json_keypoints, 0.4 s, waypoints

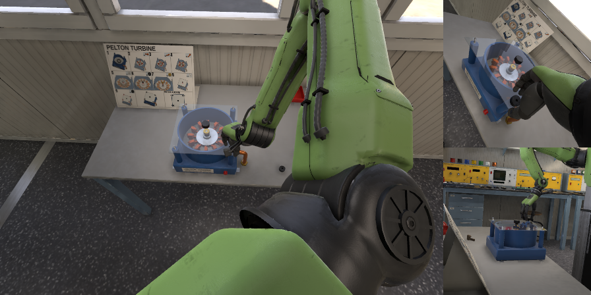R 374 -291 176, -4 -1 -100, 98 -21 -4, 40, tips 15 19 125, 24 75 126, 6 74 125, -10 40 65. Base. Head -37 57. Camera 105 -42 746, 43 -33 -84, -61 -80 0
{"arm": {"points": [379.1, -290.2, 295.6, 344.6, -285.3, 176.8, 403.6, -297.7, 174.5], "thumb": [14.8, 19.1, 124.6], "index": [24.3, 74.5, 126.0], "middle": [5.9, 74.2, 125.4], "ring": [-9.9, 39.9, 65.4]}, "base": [0.0, 0.0, 0.000], "head": [-0.651, 1.001]}

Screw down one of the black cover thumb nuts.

{"arm": {"points": [384.2, -295.2, 296.3, 344.3, -297.1, 179.2, 404.2, -288.8, 174.3], "thumb": [15.0, 18.4, 125.0], "index": [24.3, 75.0, 125.9], "middle": [5.8, 74.3, 125.4], "ring": [-9.9, 39.9, 65.6]}, "base": [-0.1, 0.0, -0.001]}
